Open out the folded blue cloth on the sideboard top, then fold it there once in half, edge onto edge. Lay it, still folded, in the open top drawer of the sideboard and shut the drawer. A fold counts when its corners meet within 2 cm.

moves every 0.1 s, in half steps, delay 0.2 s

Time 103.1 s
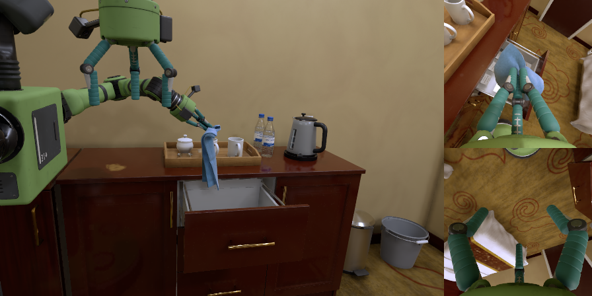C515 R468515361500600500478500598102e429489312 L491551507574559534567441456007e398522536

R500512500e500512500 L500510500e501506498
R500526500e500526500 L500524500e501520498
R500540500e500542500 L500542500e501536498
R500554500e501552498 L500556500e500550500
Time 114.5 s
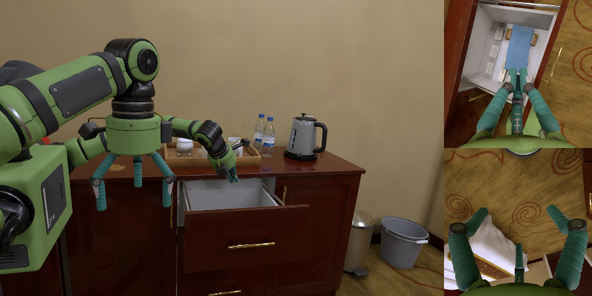C515 R468556361500600500478500598102e429530312 L516590478536579549579501439008e439551492

L481544414509508530500
L485534437507506520500
L491520464
L496510483
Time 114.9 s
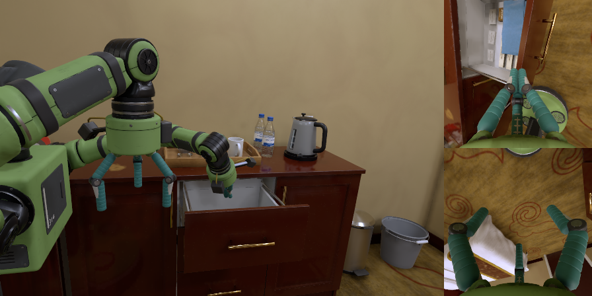C515 R468556361500600500478500598102e429530312 L511597459521582553573524435002e445554472

hold
L500502500
hold
hold
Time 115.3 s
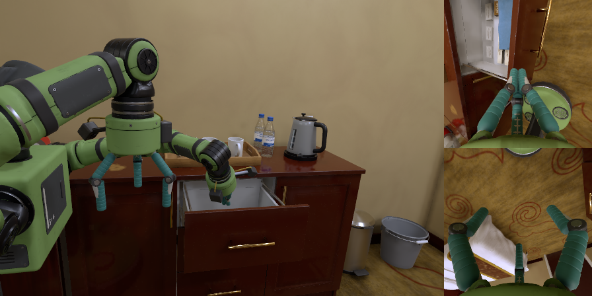C515 R468556361500600500478500598102e429530312 L510600455517582555570528435002e446556467

L501494518489502500510e497486529
L504488538476504501515
L506478563459508500500
L507474578447512498513
L507472587441512497500
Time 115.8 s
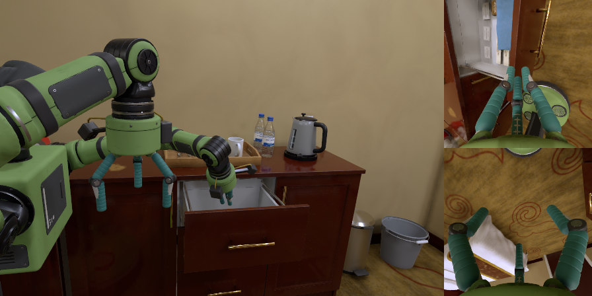C515 R468556361500600501478499598102e429530312 L511599458518585549570524432017e445555471

L507476592439512496506
L510496591441512497500
L515518590442512498500
L517548589444512499500
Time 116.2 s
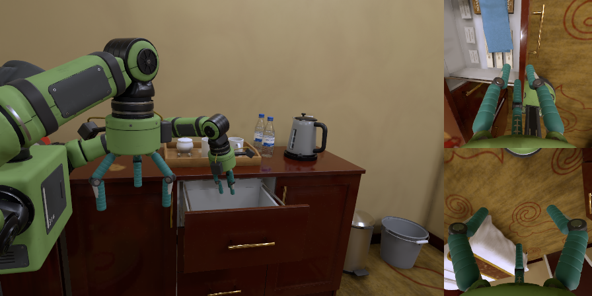C515 R468556361500600501478499598102e429530312 L512594473522597513564496424033e439555497

L521568586447512498500
L520586577453510498500
L516598565462508497500e491562533
L512610544475504498500
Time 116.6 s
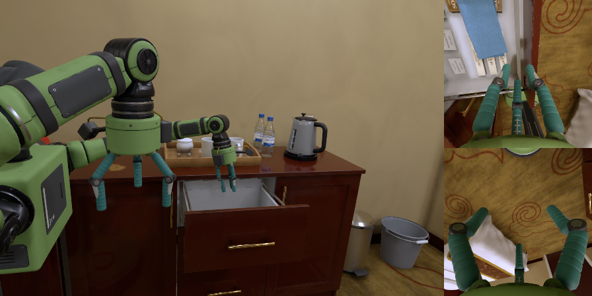C515 R468556361500600501478499598102e429530312 L514602485522596486559475424033e435562506

L506620526486502498500
L504626512
L502628505
L501622503
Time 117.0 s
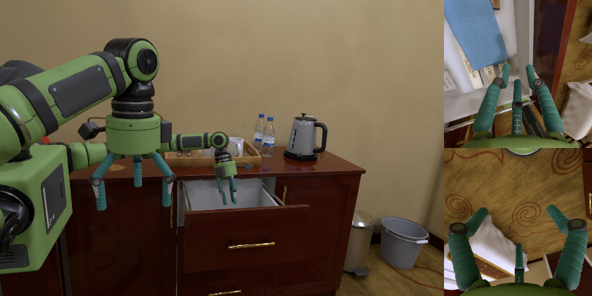C515 R468556361500600500478500598102e429530312 L516620493523593471557463427033e434573511

L500610500
L500586500
L500564500
L500536500
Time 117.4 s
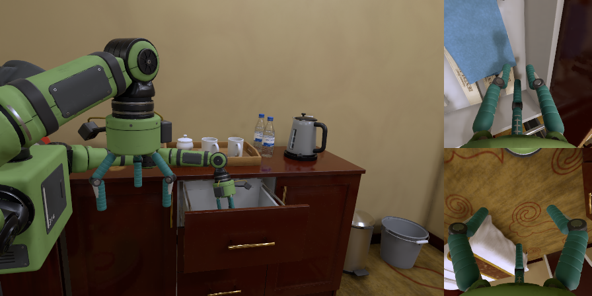C515 R468556361500600500478500598102e429530312 L516639493523593471557463427033e433583511

L498518499500500500500
hold
hold
hold
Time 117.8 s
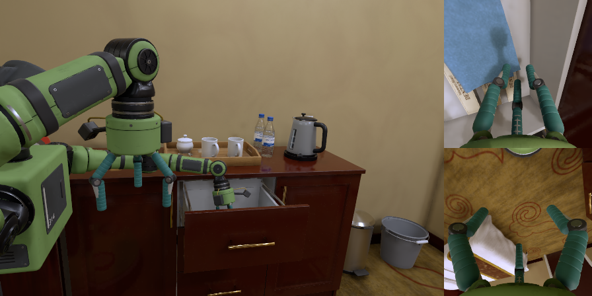C515 R468556361500600500478500598102e429530312 L516645493523593471557463427033e433587510

L502516501
L502530501
L502544501
L502544501
L500538500
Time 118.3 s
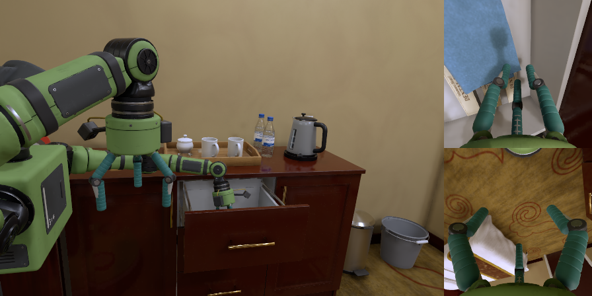C515 R468556361500600500478500598102e429530312 L516647493523593471557463427033e434588510

L500528500
L500516500
hold
hold
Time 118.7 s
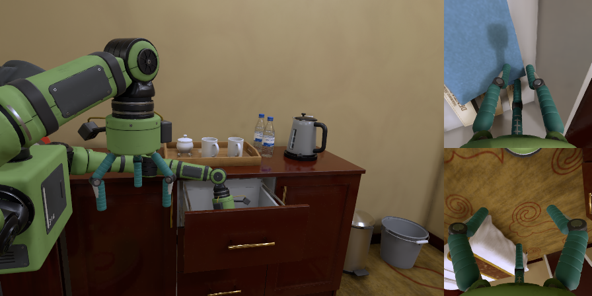C515 R468556361500600500478500598102e429530312 L516654493523593471557463427033e434591508

hold
L499502502500500500492
L498502504500500500484
L496504505
L496504505500500500491
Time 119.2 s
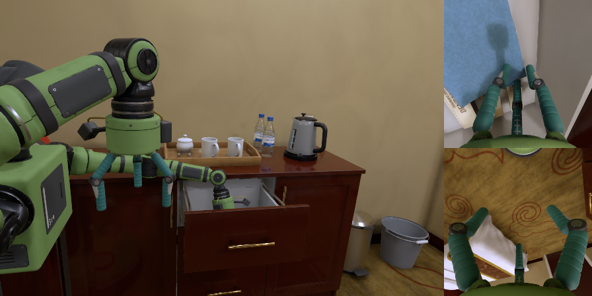C515 R468556361500600500478500598102e429530312 L516654493523593471557463427031e434592508

L496504505
L497504503
hold
hold
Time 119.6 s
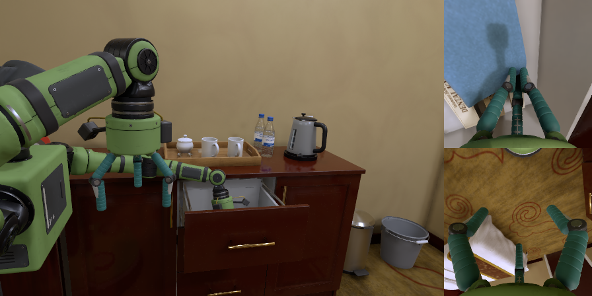C515 R468556361500600500478500598102e429530312 L516655494523593471557463427009e433592509

hold
L500502500500500500495
L500504500500500500495
hold
